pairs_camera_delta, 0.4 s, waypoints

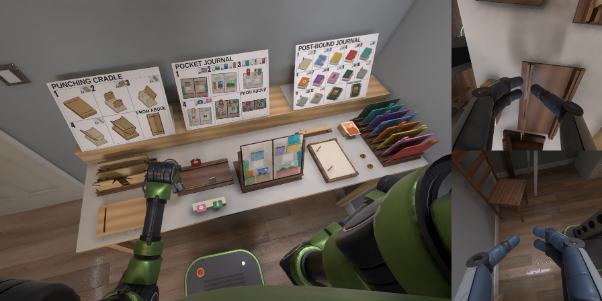R 588 317 633, 13 96 23, -99 15 -5, 21, tips 0 -20 145, 12 18 147, -12 18 146. L -194 146 860, 11 58 81, -24 -77 59, 12, tips 0 15 145, 12 -14 146, -12 -14 146. Base. Camera 1704, 0 -53 -85

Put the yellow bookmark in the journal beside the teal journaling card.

R: position x=+0 y=+0 z=+0 thumb thumb_x=+0 thumb_y=+0 thumb_z=+0 index index_x=+0 index_y=+0 index_z=+0 middle middle_x=+0 middle_y=+0 middle_z=+0 | L: position x=+0 y=+0 z=+0 grip=-12 thumb thumb_x=+0 thumb_y=-6 thumb_z=+1 index index_x=+0 index_y=+6 index_z=+1 middle middle_x=+0 middle_y=+6 middle_z=+1 | base forward=+0 left=+0 turn_left=+0.0
